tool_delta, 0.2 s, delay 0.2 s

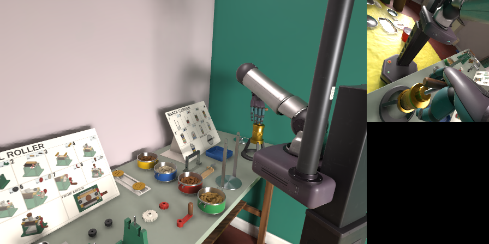R 437 357 1225, 0 100 0, -15 0 -99, 64, tips 15 7 124, 20 89 125, 4 83 125, -13 83 122, -29 86 110. Base. Camera 582, 1 30 96, 100 -2 0

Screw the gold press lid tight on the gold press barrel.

R499499461500500467504t499497500i501500499m500505500r500505500l501505500 B500500500
